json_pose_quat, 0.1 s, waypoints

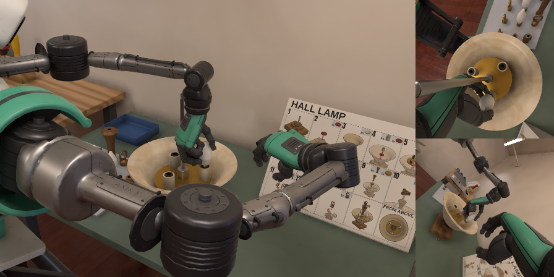R 491 -340 992, 34 47 -81, 0 87 50, 28, tips 15 25 124, 24 68 125, 6 69 125, -10 40 66, -21 39 60. L 526 -112 922, 53 -19 -82, 75 -35 57, 32, tips 14 -23 125, 25 -70 125, 6 -71 125, -10 -43 56, -22 -42 51. Base. Camera -200 -813 1504, 64 61 -47, 69 -72 1
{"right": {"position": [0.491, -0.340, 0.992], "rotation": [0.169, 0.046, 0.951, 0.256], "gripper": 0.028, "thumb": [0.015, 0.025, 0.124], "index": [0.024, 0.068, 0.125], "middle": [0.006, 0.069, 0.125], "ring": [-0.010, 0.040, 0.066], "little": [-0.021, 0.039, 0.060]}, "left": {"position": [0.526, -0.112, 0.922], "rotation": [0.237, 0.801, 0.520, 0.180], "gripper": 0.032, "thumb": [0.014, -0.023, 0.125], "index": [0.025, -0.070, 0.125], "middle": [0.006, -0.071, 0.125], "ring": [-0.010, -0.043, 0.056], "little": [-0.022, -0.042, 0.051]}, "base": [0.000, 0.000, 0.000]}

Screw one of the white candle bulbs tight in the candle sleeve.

{"right": {"position": [0.491, -0.340, 0.993], "rotation": [0.167, 0.040, 0.952, 0.255], "index": [0.024, 0.067, 0.125]}, "left": {"position": [0.525, -0.112, 0.923], "rotation": [0.237, 0.799, 0.521, 0.183], "gripper": 0.019, "thumb": [0.013, -0.023, 0.125], "index": [0.025, -0.070, 0.126], "middle": [0.006, -0.070, 0.125]}}
